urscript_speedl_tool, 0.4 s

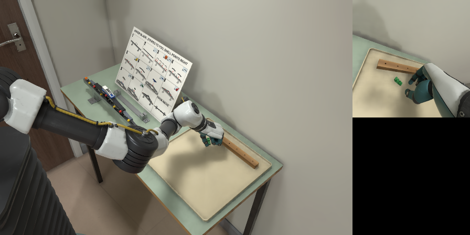R 134 880 794, 0 100 0, 97 0 23, 5, tips 15 32 124, 16 61 125, 6 44 75, -10 40 66, -22 39 60. Base. Camera 916, 0 68 73, 100 0 0

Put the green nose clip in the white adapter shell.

speedl(in_tool([0.015, 0.030, -0.045, 0.00, 0.00, 0.00]), a=5)
rq_move(241)
set_thumb([0.000, 0.000, 0.000])
set_index([0.000, 0.000, 0.000])
set_middle([0.000, 0.000, 0.000])
set_ring([0.000, 0.000, 0.000])
set_little([0.000, 0.000, 0.000])
set_base([0.000, 0.000, 0.000])
